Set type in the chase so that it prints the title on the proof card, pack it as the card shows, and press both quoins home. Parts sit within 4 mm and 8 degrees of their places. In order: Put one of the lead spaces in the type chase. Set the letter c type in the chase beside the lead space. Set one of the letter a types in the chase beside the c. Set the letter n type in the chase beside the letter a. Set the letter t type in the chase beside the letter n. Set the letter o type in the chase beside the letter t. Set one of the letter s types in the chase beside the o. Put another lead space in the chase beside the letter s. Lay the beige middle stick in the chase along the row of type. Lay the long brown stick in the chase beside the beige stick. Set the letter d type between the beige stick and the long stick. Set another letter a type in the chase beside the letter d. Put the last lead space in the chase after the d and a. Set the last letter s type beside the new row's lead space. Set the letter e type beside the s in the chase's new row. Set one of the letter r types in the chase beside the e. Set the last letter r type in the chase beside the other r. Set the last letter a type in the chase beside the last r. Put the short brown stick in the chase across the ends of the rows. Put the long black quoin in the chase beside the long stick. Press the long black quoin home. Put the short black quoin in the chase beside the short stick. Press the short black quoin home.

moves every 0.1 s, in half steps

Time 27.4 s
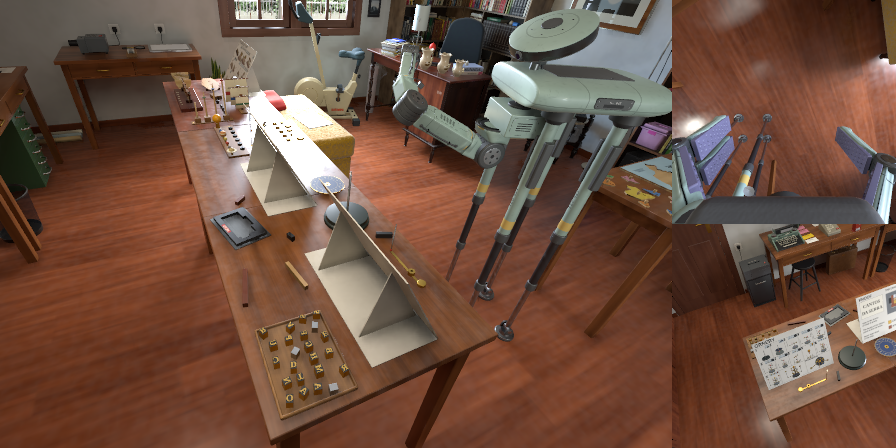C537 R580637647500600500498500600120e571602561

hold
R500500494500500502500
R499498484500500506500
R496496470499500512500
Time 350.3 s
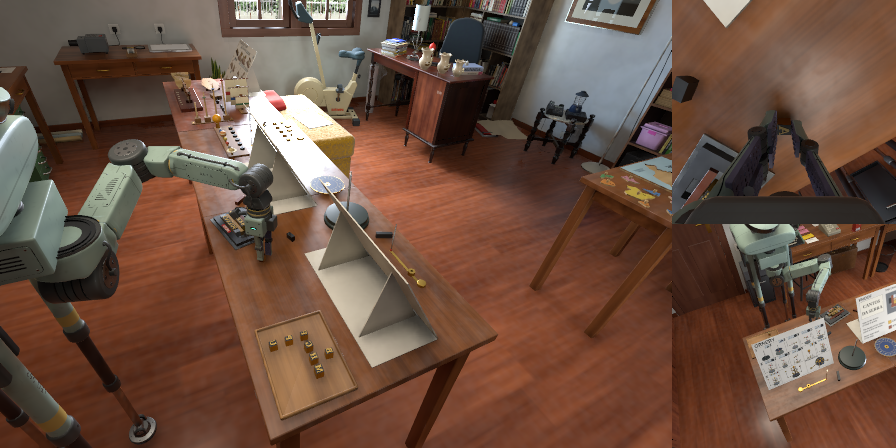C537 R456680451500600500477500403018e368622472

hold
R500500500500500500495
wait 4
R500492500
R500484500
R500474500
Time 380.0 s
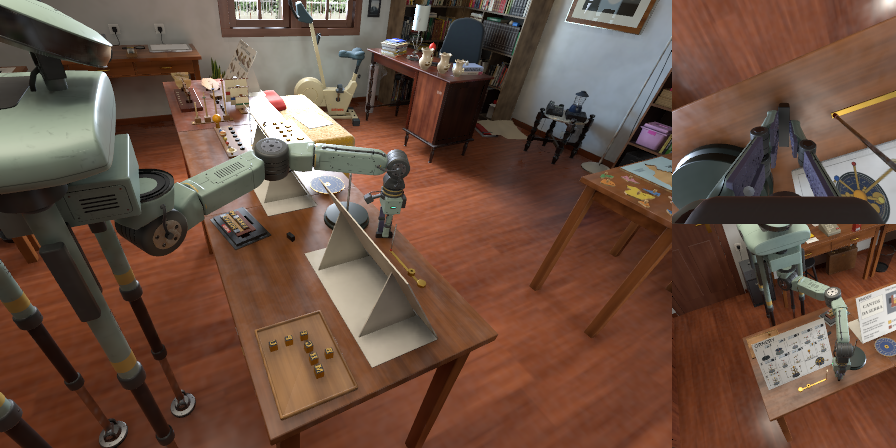C537 R552681485500600500507500400013e462617479

hold
R500500500500500500495
hold
hold
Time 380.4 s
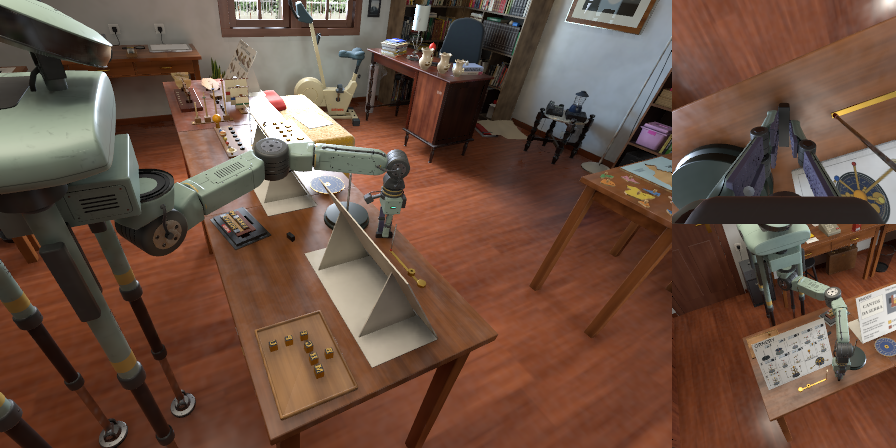C537 R552681485500600500507500400013e462617479

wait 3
R500494500e500490498
R500484500
R502470500
R502462500
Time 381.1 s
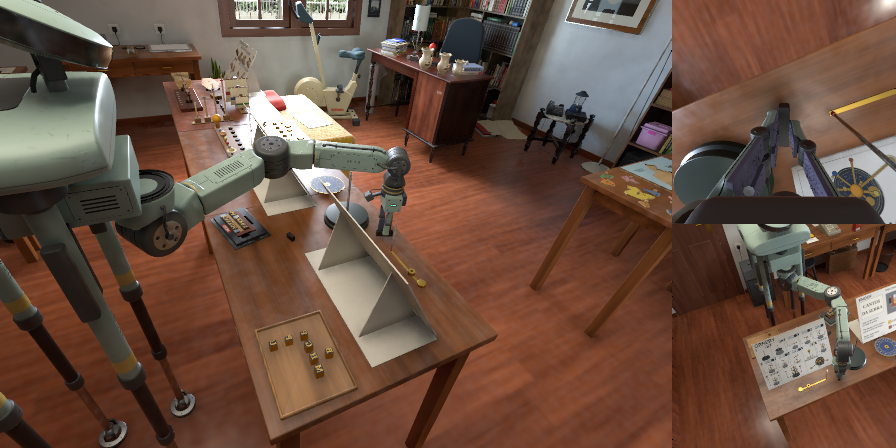C537 R552679485500600500507500400013e462615478

R502450500
R500440500
R498428500e501462490
R498420500
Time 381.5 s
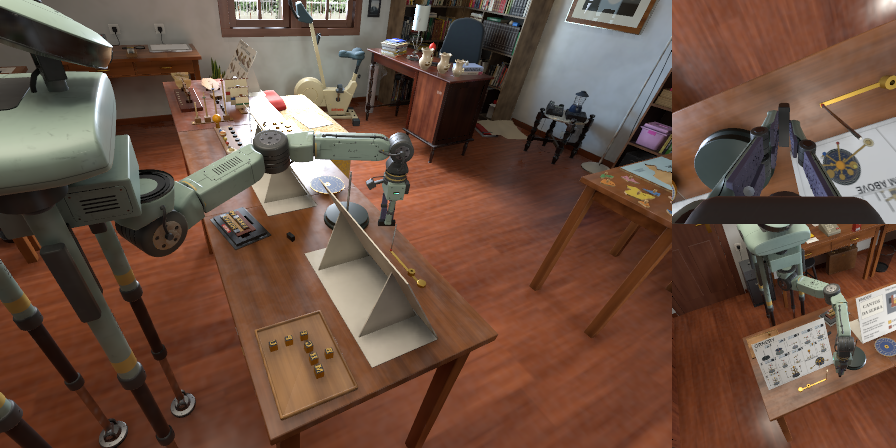C537 R552666486500600500507500400013e462610477

R498408500
R498398500
R494398498e509450475
R488404497
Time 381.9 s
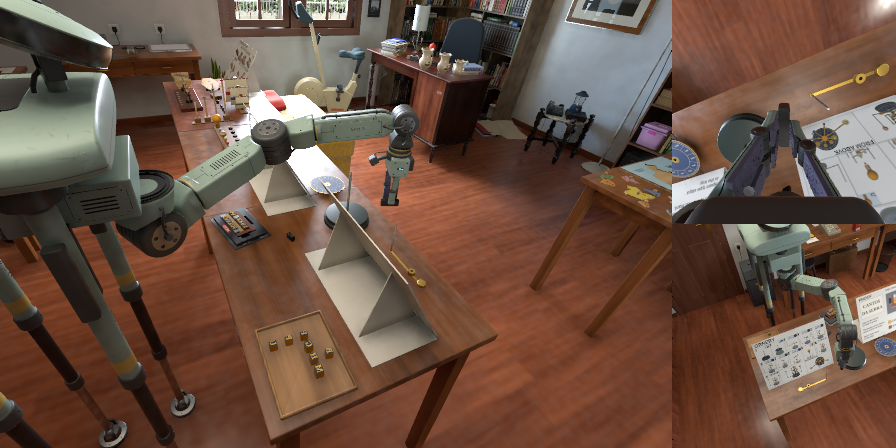C537 R552645485500600500507500400013e464600473

R468416500500502500500
R444430501500504500500
R420448503500504502500e422462543
R406458500498504502500
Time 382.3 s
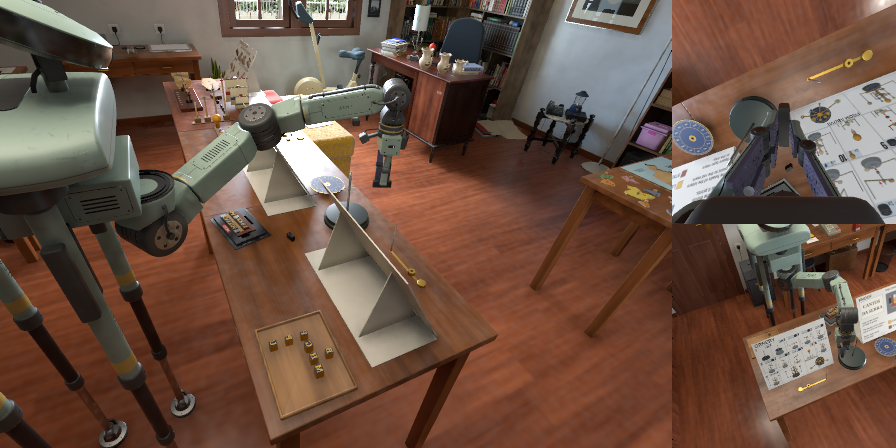C537 R541630485500600501505501400013e454592477

R400464500498504500500e400470542
R396468500498506500500
R392474499498510502500
R394482497498514502500e401484526
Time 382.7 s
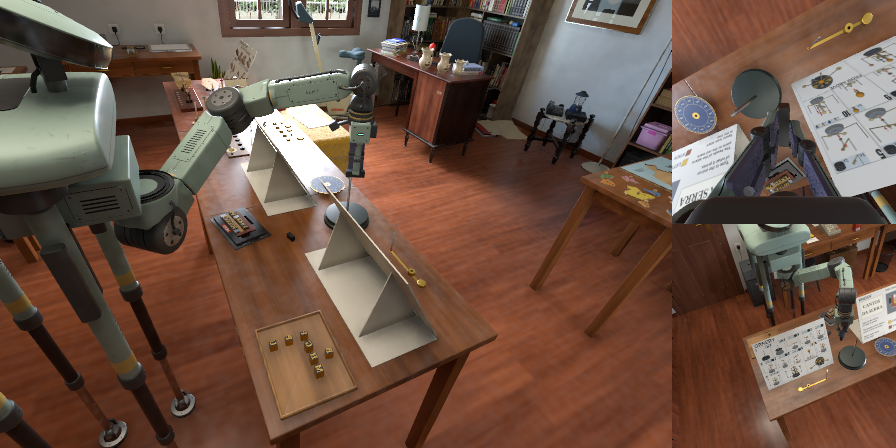C537 R519623485501600501501501400013e432587485

R392492497498518502500
R392500497498520502500
R390506499498522502500e395510517
R388506499498524502500
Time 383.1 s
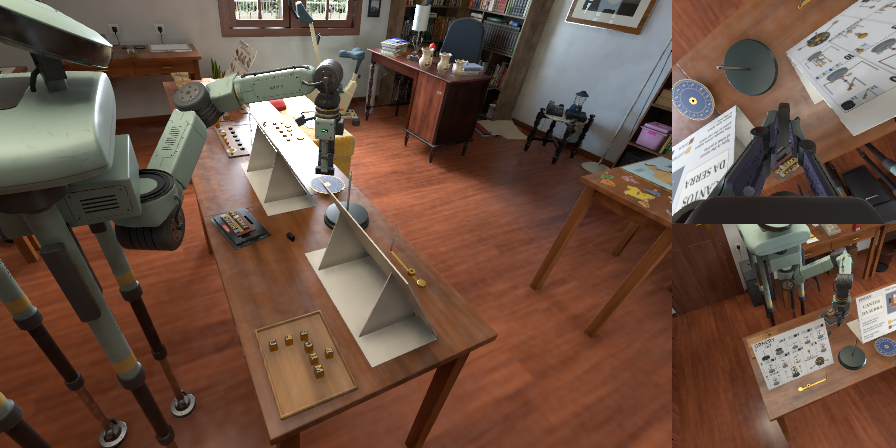C537 R497623485501600501486501401013e409586490

R392508499498524502500e400518504
R394512501498526502500
R400524506498528502500
R403536512498532502500e408542498
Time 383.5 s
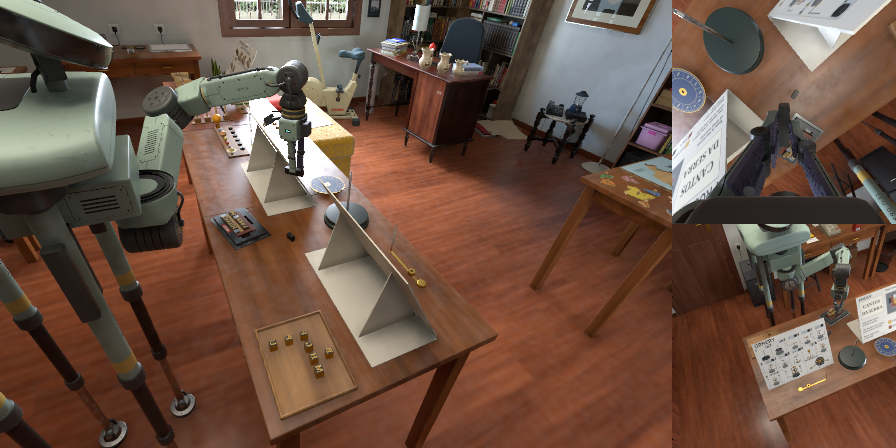C537 R474625485501600500468501405013e388592491

R411550520498534502500e405524484
R413558523500538502500e404526478
R415564525500540500500e406524470
R415566525500538500500e410530465
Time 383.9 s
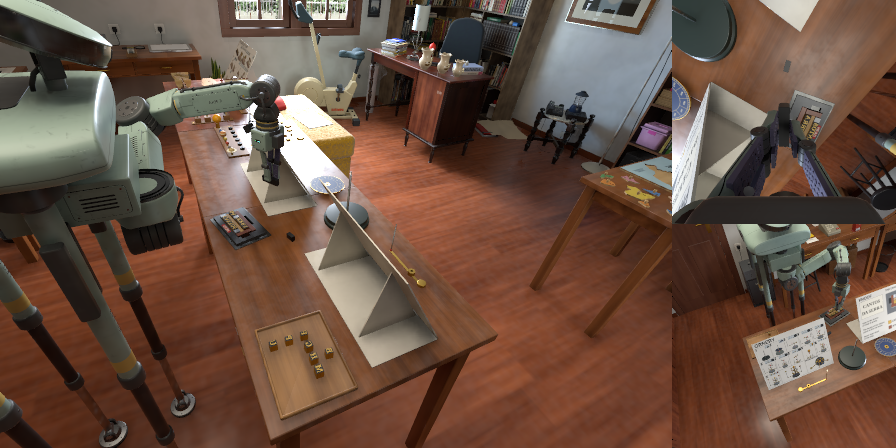C537 R456637490500600500444500417013e369598487

R419564525500536500500e415520459
R427562523500534500500e430526462
R441566520500528502500
R459566513500520500500
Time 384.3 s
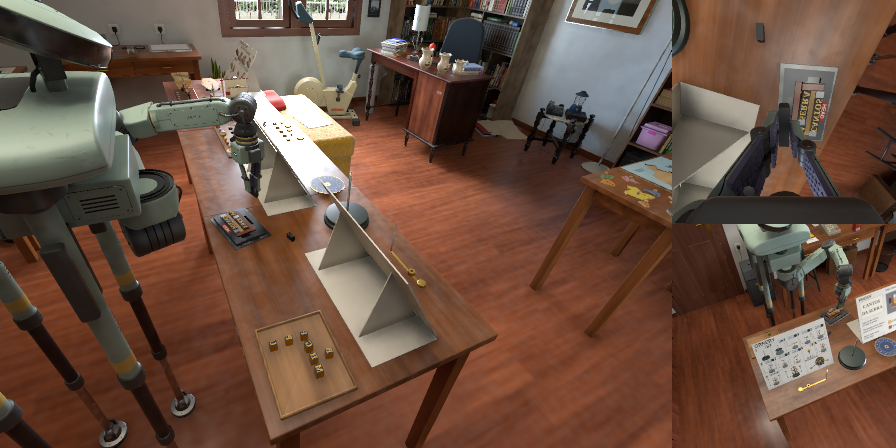C537 R441651495500600500426500433013e353605479

R476566505500510500500e475538491
R488566503500504500500
R496556500
R500550500
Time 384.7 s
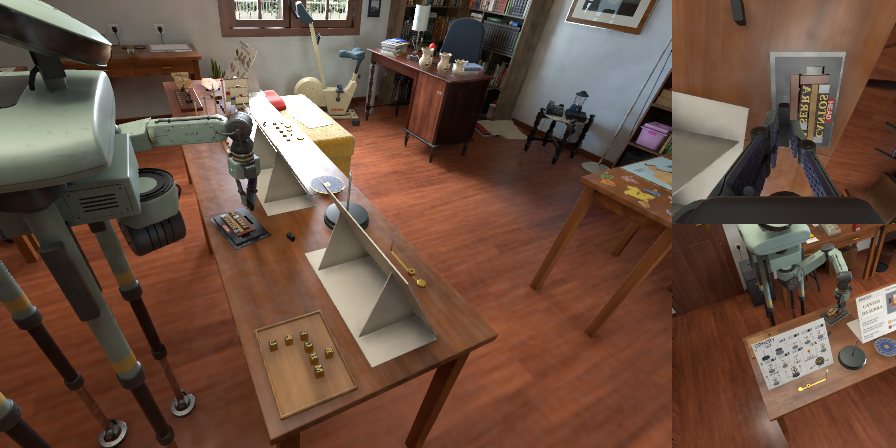C537 R437665496500600500422500437013e349613478

R500542500
R500534500e500510500
R500522500
R500514500
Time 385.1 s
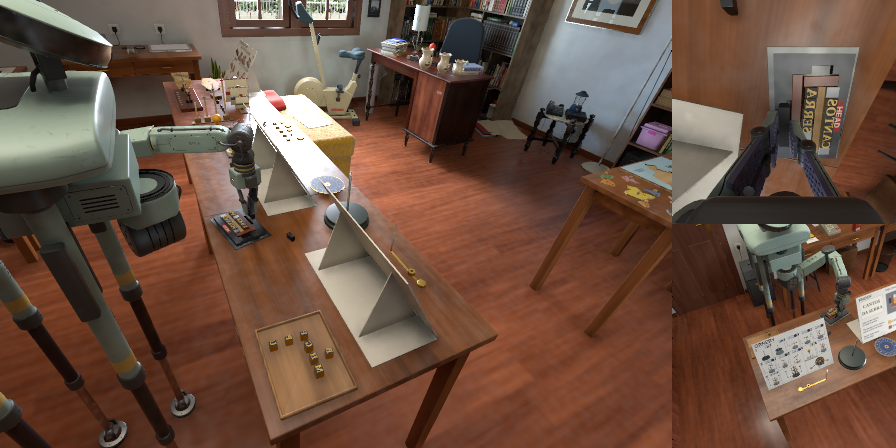C537 R437672496500600500423500437013e349617479

hold
R500502500
hold
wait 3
R496500498
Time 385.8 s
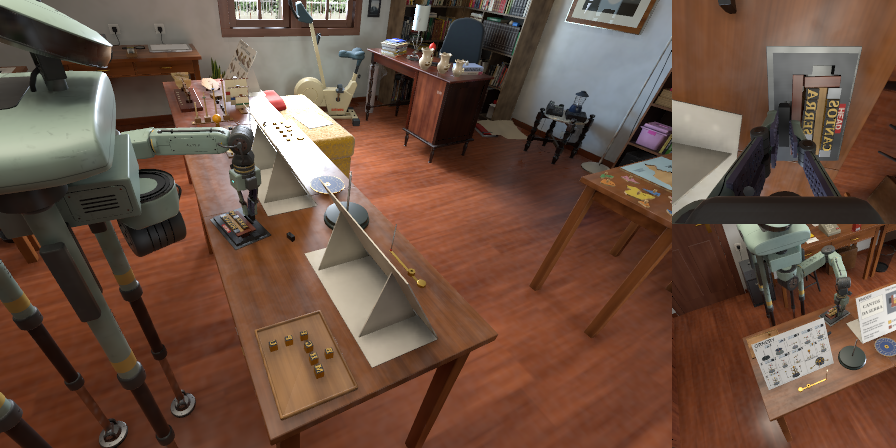C537 R437673496500600500423500437013e349617479

R494502496
R494504496
R496504498
R498504498
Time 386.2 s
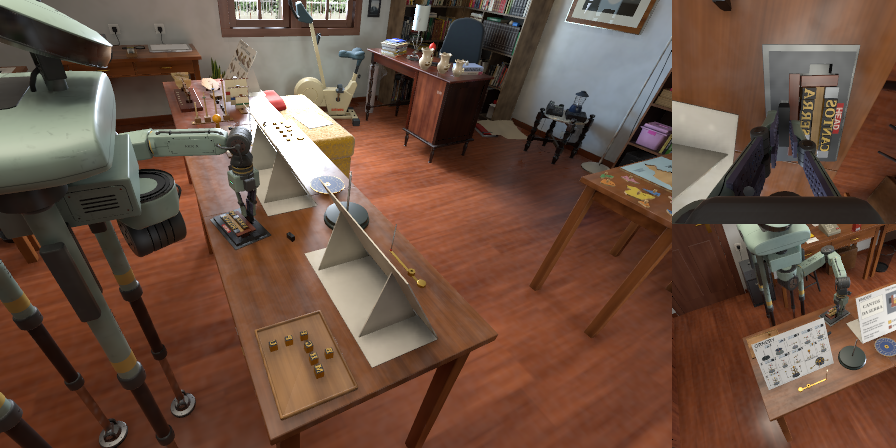C537 R436674495500600500423500437013e348618478

R500504498
R500506500
R500506500
R500504500
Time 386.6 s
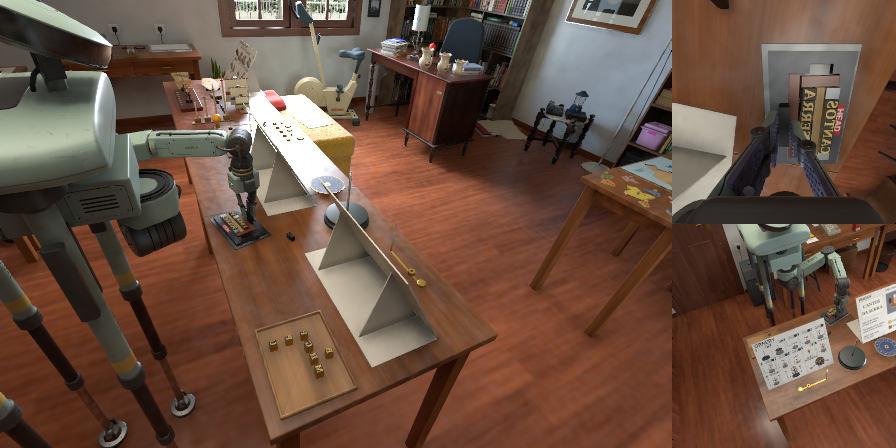C537 R436675495500600500423500437013e347619478

R500502500
R500502500
hold
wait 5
R500500500
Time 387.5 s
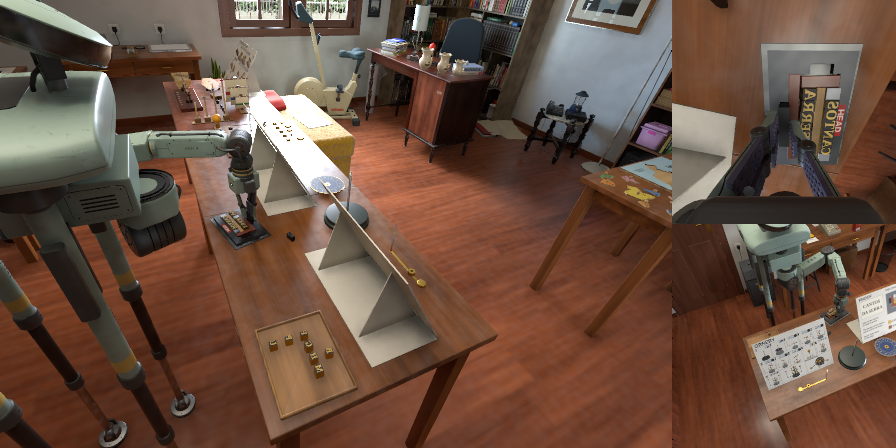C537 R436676495500600500423500437013e347619478

R500502500502500502500
R498502500
R498502500
R498502500
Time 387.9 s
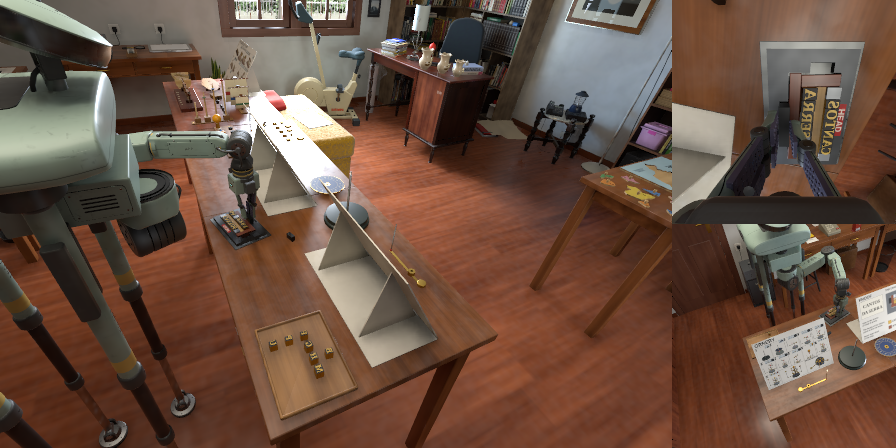C537 R436676495500600501423500437013e348619478

R500504498
R500504498
R500506498
hold
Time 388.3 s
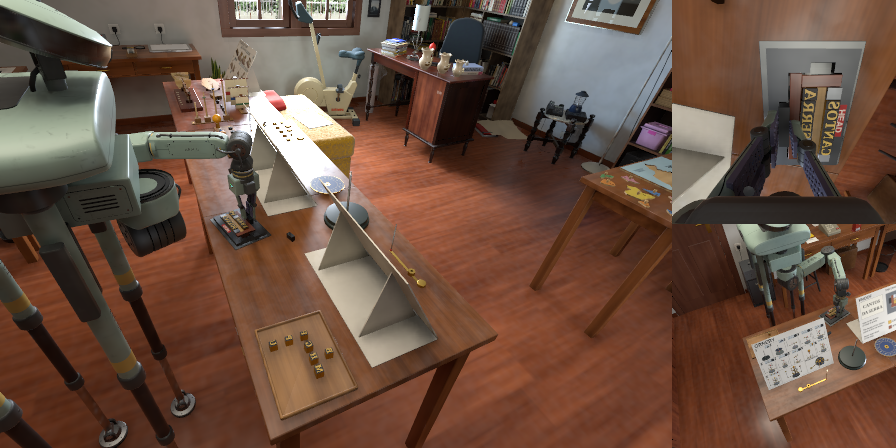C537 R436677495499600502423501437013e348619478

R498508500
R498510500
R498510500
R498510500
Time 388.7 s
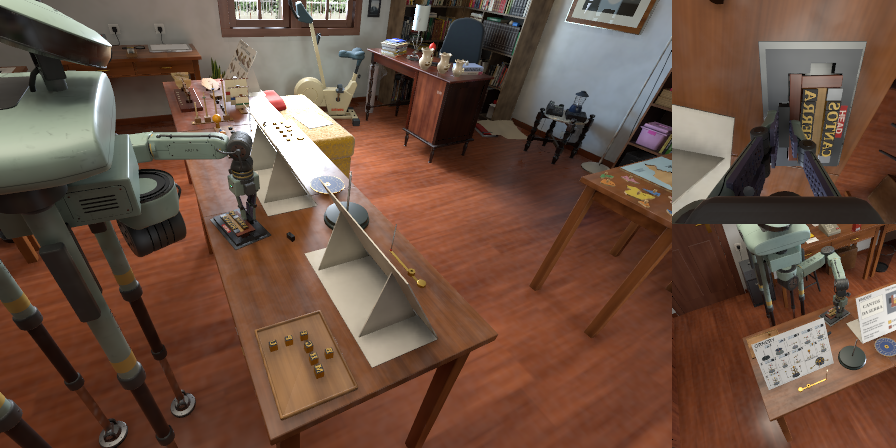C537 R436677495500600502422501437013e348619478

hold
hold
hold
hold
hold
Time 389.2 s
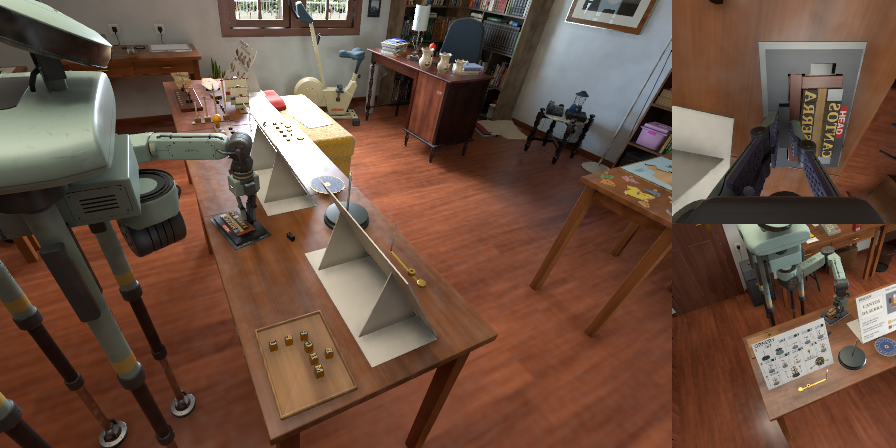C537 R436678495500600501422501437013e347619478

R498504500
R498502500
hold
hold
R500502500
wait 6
R500500498
hold
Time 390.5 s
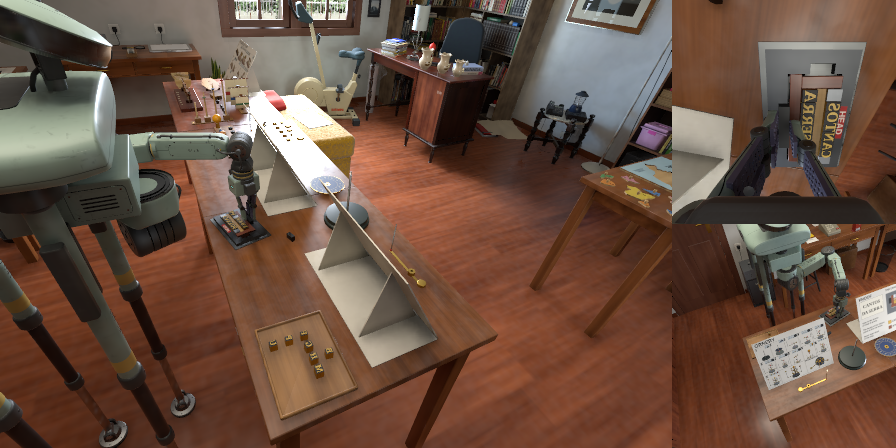C537 R436678495499600501423500437013e348619478

R502498498
hold
hold
R500500498
hold
